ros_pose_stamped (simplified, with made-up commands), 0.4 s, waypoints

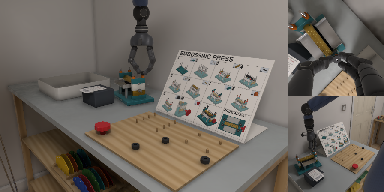R 810 -49 163, 1 -2 -100, 67 -75 2, 13, tips 0 -19 176, 15 16 178, -15 17 178. Base. Camera 107 -975 389, 58 76 -29, 79 -61 0
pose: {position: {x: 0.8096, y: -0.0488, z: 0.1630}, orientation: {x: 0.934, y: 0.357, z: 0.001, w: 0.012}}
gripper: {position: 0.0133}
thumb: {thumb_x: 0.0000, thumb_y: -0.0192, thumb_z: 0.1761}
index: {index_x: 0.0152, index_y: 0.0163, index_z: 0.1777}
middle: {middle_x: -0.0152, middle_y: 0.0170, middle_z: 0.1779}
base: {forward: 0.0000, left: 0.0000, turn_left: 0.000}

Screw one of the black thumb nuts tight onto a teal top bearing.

pose: {position: {x: 0.8111, y: -0.0489, z: 0.1625}, orientation: {x: 0.998, y: 0.069, z: 0.001, w: -0.005}}
gripper: {position: 0.0001}
thumb: {thumb_x: 0.0000, thumb_y: -0.0100, thumb_z: 0.1731}
index: {index_x: 0.0152, index_y: 0.0093, index_z: 0.1757}
middle: {middle_x: -0.0152, middle_y: 0.0090, middle_z: 0.1749}
